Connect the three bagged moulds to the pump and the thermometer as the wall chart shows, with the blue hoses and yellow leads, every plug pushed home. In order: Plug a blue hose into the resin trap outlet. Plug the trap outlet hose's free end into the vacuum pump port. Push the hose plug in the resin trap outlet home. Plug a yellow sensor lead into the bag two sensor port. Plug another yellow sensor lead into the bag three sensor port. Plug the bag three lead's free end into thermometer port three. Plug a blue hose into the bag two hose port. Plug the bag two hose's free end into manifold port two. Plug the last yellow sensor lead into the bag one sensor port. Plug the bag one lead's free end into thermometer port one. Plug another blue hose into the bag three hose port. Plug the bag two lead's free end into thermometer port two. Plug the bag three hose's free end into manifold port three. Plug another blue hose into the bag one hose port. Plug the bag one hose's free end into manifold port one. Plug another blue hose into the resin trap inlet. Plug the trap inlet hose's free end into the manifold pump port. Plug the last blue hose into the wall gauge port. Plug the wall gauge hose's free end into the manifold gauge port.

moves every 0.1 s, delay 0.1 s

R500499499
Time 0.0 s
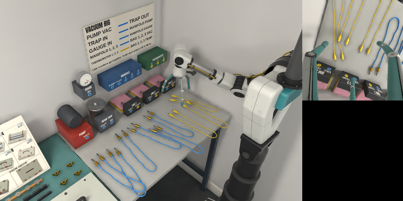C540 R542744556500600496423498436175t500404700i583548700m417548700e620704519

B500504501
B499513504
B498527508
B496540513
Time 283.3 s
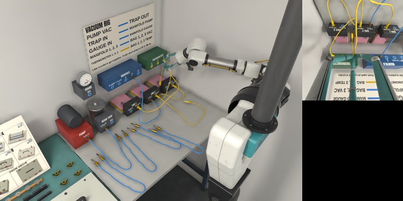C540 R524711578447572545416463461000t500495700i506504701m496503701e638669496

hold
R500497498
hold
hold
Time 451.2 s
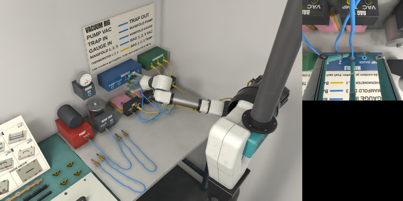C540 R472725555434544561425453453026t500481700i517510700m483510699e600709475

R501500498
hold
hold
hold
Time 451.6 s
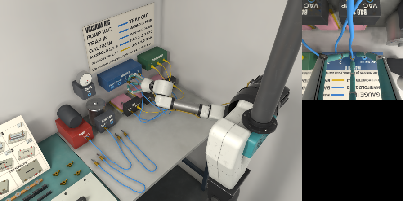C540 R472725555433539563427452452026t500481700i517510700m483510699e600712472

Rt500501500i499499500
R501498498t500503499i496498498m503498499
Rt500509498i488493496m511494497
Rt500504500i496498500m503498500
Rt500502501i499499502m501499502
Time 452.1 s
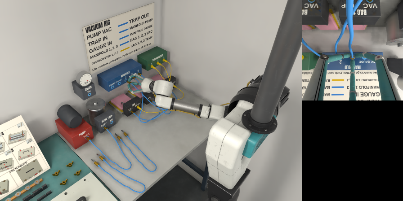C540 R472725555433539563427452452013t500486698i511506698m489506698e600712472

Rt500505499i493496498m507496498
Rt500516493i479488490m522488490
R500498498t500526487i467481481m533481481
Rt500525488m533481482
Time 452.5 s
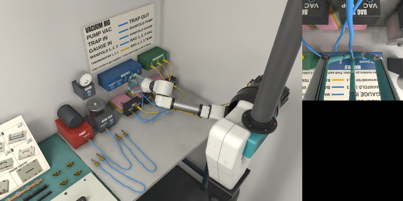C540 R472725555433539563427452452010t500488698i510506698m490506698e600712472

Rt500524490i468481482m532482483
hold
R500499499
hold
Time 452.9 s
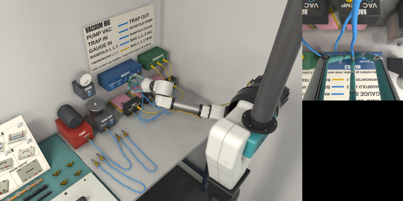C540 R472725555433539563427452452009t500489697i510506698m491506698e600712472

R499499500
R498499502
R497499503
R496499503
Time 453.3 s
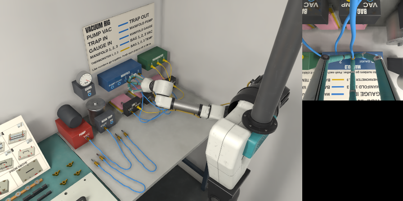C540 R472725555433539563427452452009t500489697i510506698m491506698e600712472

R496499503i467480481
R496499504
R496499504
R496499504
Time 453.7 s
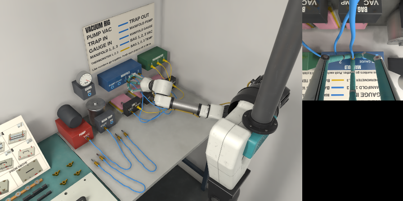C540 R471725556433539563427452452009t500489697i510506698m491506697e599712472

R496499504
R495499504
R495499505
R494499505t500523491i465482481m529481485
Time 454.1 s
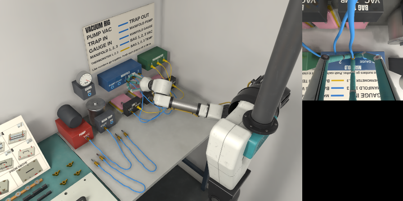C540 R470725557433539563427452452009t500489697i511505698m492506697e598712473

R494500506
R493500506
R493499506
R494499506
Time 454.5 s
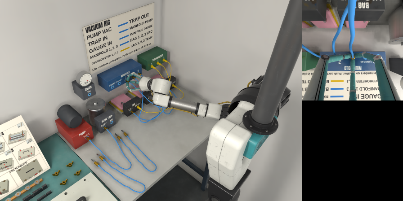C540 R469725558433539563427452452009t500489697i510505698m491506697e596711473

R494499506
R494500506
hold
hold
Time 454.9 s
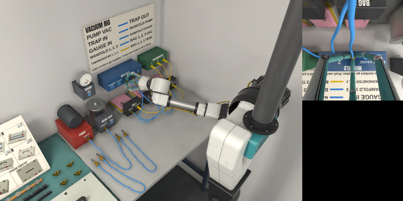C540 R468725559433539563427452452009t500489697i511505698m492505697e595711474

hold
R497499503
R498499501
R500499500i464483480m528481485
R501499498
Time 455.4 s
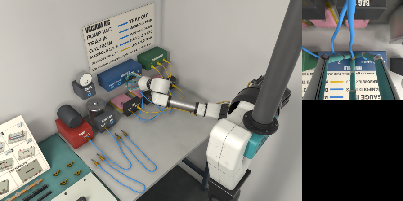C540 R468725559433539563427452452009t500489697i510505698m491505697e595711474

R502499496
R503499495
hold
R503498496t501523490i467481480m530481484
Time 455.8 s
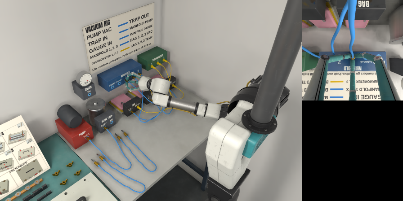C540 R469725559433539563427452452009t500489697i509507698m490505698e596711473

R503498496
hold
hold
R501498497t501517494i475484486m524486489
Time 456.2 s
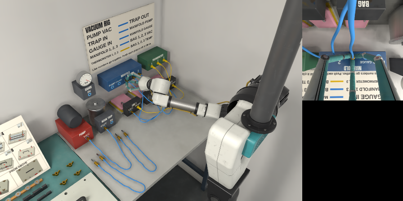C540 R469725559433539563427452452009t500489697i509507698m490505698e596711473

R500499498t500511497i483489492m516491494
Rt500504499i494496498m505497498
Rt500500499i500501500m500501500
Rt500499499i501501500m499501500
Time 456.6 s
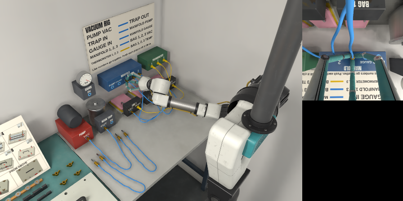C540 R469725558433539563427452452012t500488698i510507698m489506698e596711473

R500498499m499500500
Rt500498500i501501499m499500499
hold
Rt500499500
Rt500501500i501500500m499501500
Rt500498501i503501501m498502501
Rt500497502i504501502m497502502
Rt500496502
Ri502500501m498501501
R502494496
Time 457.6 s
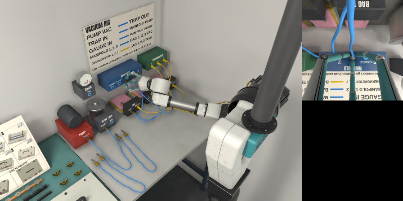C540 R469725559433539563427452452023t500482699i515510699m484509699e596711473

R505486493499501499500i501500500
R510479488498501498500
R514476483497501497500
R513480475496502497500
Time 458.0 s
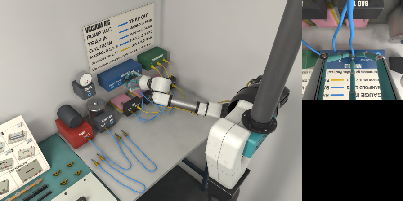C540 R470722557434540563426452453025t500481700i516510700m483509699e597710474

R510488466495502496500
R504495456495502495500
R498499448495502494500
R494501445495503494500
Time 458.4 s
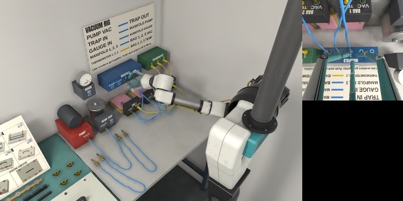C540 R474718548437546562423453457025t500481700i516510700m483509700e601710474

R492503446494503495500
R492506449494503495500
R492510452495502495500
R492515453495502495500
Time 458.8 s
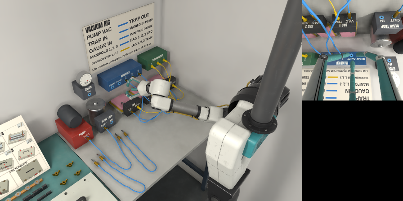C540 R472719531441553561419455462025t500481700i516510700m483509700e596714469

R491521454495502495500
R491526455495502496500
R492531456495502496500
R493534459495502496500
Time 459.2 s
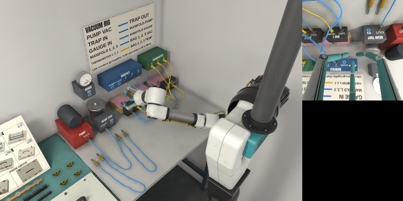C540 R469726516446560559416457466025t500481700i516510700m483509700e590718462

R494535463495502495500e492508481
R495537467496502495500
R497538470496502496500
R498541474497502497500
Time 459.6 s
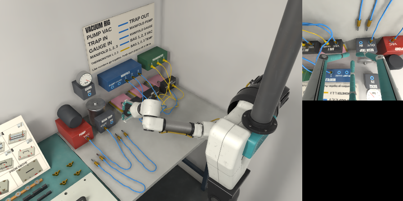C540 R467738503450566557413460470025t500481700i516510700m483509700e587721455

R499543478497501498500
R500544483497501498500
R500541488
R500533494498501498500
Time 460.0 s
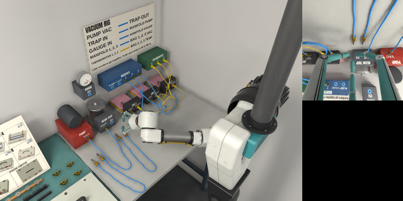C540 R467752496453569555412462473025t500481700i516510700m483509700e587724449

R501526497
R501517499
hold
hold
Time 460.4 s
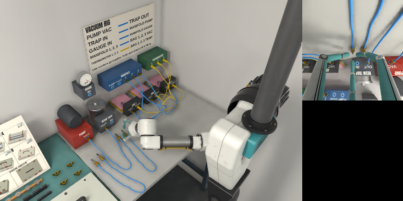C540 R467763495455571554411463475025t500481700i516510700m483509700e588724446

hold
R500499499
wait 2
R499500499499500500500
R499502499
R499505500499499500500
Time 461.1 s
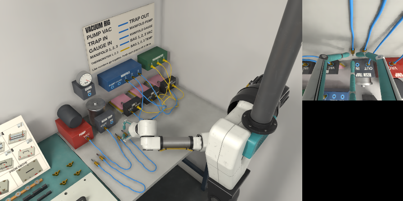C540 R467764495455571554411463475025t500481700i516510700m483509700e588725446

R499508501t500501500i499499500m501500500
R499509501
R499510501
R499508500
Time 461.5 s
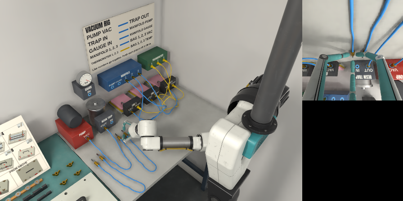C540 R467766495455572553411463474024t500482700i516509700m484509699e588724446

R499506500
R499503499
R500503499
hold
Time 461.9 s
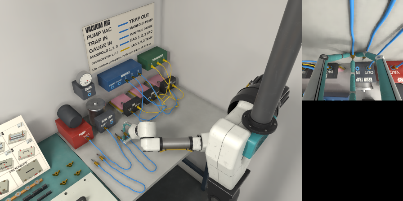C540 R467768496455572553411463474023t500483699i515509700m484509699e588724446

hold
hold
Rt500504501i496497500m504497500
hold
Rt500504500i496497500m504497500
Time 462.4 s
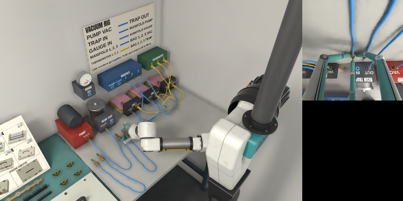C540 R467769496455571553411463474020t500485699i514509699m485509699e588724446

Rt500498500i501499500m504498500
Rt500504499i495496498m504498499
Rt500508498i491493496m508496497
Rm507497497
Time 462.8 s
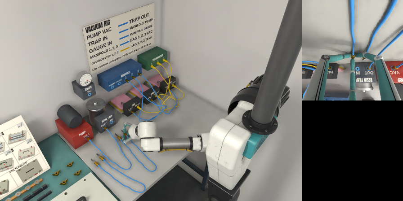C540 R467769496455571553411463474014t500487699i512509700m490505699e588724446

hold
Rt500506498m506496497
hold
hold
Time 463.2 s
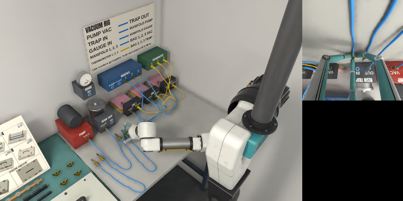C540 R467769496455571553411463474012t500489699i512509699m491505699e588725446

R500499498
R500497498
R500493498
R500490499t500505498i494493497m505498498
R500487499t500504499i495493498m503499499
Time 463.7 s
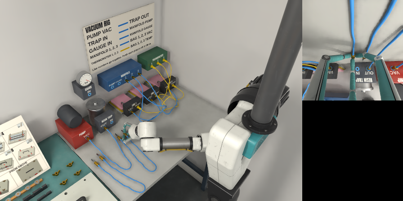C540 R467769496455572553411463474012t500488699i512509699m491505699e588725446

R500487499
R500489499i494494498
R500492499
hold
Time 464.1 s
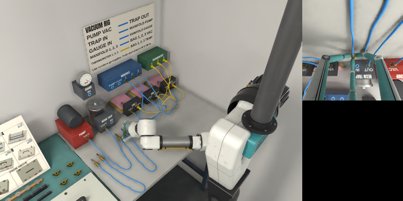C540 R467765496455572553411463474012t500488699i512508700m491505699e587724447

hold
hold
hold
hold
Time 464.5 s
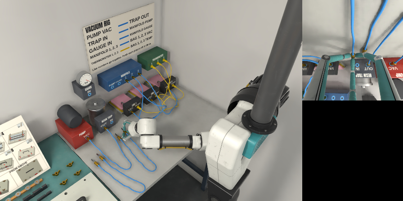C540 R466764496455572553411463474012t500488699i512508700m492505698e587724447

R500496499m500499500
R499494499500499500500
R496493501500497500500
R492494504500495500500e499495513
R487496508501494500500
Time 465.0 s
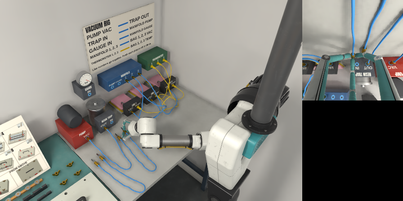C540 R466763496454572552411462474012t500487699i512508700m491504698e587724447

R483497511501494500500
R481497513501494500500
R481497512500495501500
R483497511500496501500
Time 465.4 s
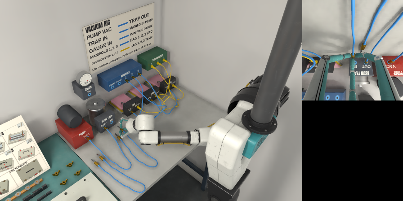C540 R461762499451571550413463467012t500487699i512508700m491504698e585722452

R486497509
R489497508t500506498i494493497m500501500
R492498505500499500500
R496498503
